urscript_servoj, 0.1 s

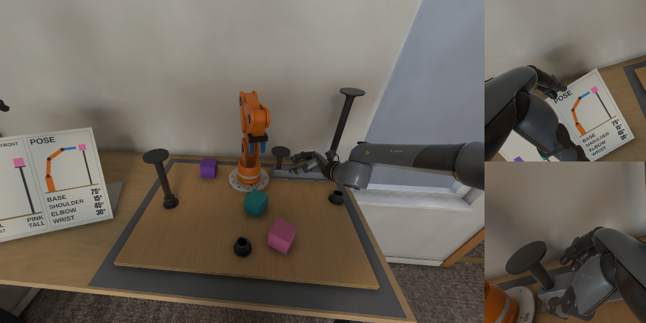R joints 90 62 -115 71 -127 -13 -51, 735 -191 74, 29 81 -50, 94 -34 0, 52, tips 17 13 123, 27 81 125, 6 81 125, -13 41 67. L joints 0 101 31 90 97 -83 24, 505 543 364, 4 -17 -99, -96 -26 0, 96, tips 17 13 122, 29 -106 123, 6 -107 125, -13 -40 67. Torso joints 576. Base. Head 1 36. Camera 137 1 529, 81 1 -59, 1 -100 0
servoj([1.5734, 1.0858, -2.0157, 1.2477, -2.2155, -0.2268, -0.8964]) # right
rq_move(118) # right
set_thumb([0.017, 0.013, 0.123]) # right
set_index([0.027, 0.081, 0.125]) # right
set_middle([0.006, 0.081, 0.125]) # right
set_ring([-0.013, 0.041, 0.067]) # right
servoj([-0.0033, 1.7555, 0.5441, 1.5698, 1.6921, -1.4440, 0.4121]) # left
rq_move(0) # left
set_thumb([0.017, 0.013, 0.122]) # left
set_index([0.029, -0.106, 0.123]) # left
set_middle([0.006, -0.107, 0.125]) # left
set_ring([-0.013, -0.040, 0.067]) # left
set_torso([0.576])
set_base([0.000, 0.000, 0.0000])
set_head([0.0111, 0.6329])

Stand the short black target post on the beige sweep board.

servoj([1.5735, 1.0703, -2.0136, 1.2348, -2.2135, -0.2203, -0.8926]) # right
rq_move(119) # right
set_middle([0.006, 0.080, 0.124]) # right
servoj([-0.0030, 1.7572, 0.5419, 1.5685, 1.6937, -1.4424, 0.4116]) # left
set_base([0.000, 0.000, 0.0002])
set_head([0.0124, 0.6325])
